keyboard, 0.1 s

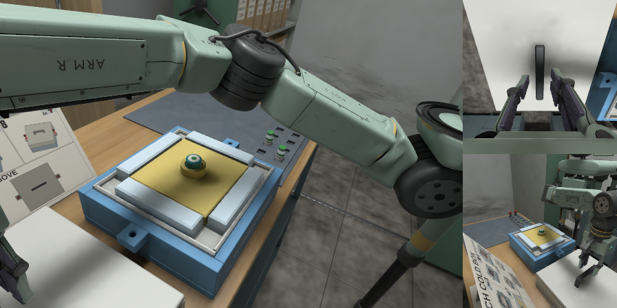R -209 316 137, 0 100 0, 47 0 88, 40. Base. Camera 1260, 8 58 81, 99 -13 0

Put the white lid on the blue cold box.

> f2
